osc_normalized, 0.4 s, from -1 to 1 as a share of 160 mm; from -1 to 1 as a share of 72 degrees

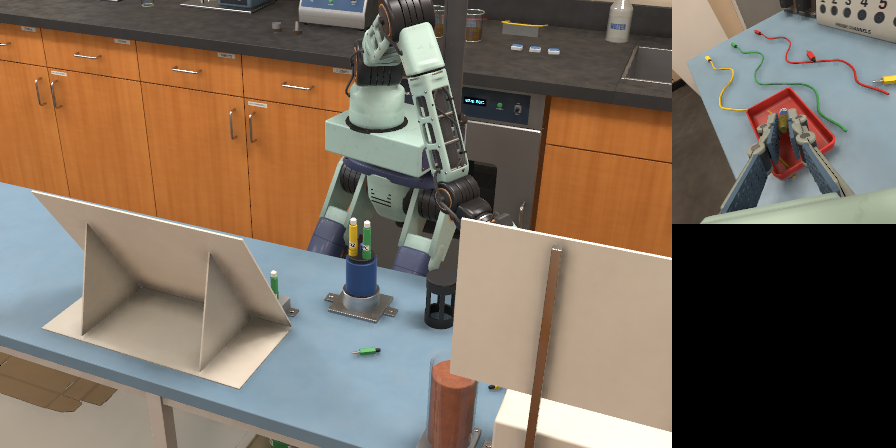R 363 600 839, 22 82 -53, 97 -26 0, 12. Camera 1574 1042 1691, -70 -53 -48, -60 80 -1

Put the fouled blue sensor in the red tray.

[-0.002, -0.002, -0.001, 0.000, 0.000, 0.000, 0.57]
